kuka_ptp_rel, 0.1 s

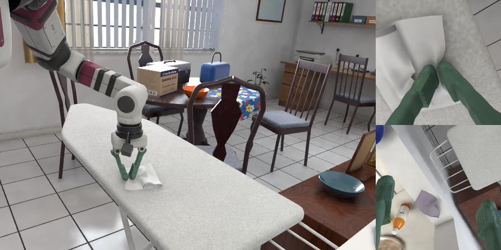R joints 119 -2 5 -151 115 -148, 477 90 1372, 0 0 -100, 0 100 0, 100. L joints -26 52 101 -131 72 -60, 196 403 893, -1 2 -100, -87 -49 0, 2. Torso joints 920. Camera 417 -315 1310, -9 94 -33, 99 12 8

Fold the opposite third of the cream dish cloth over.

L: GRIP(0.0)
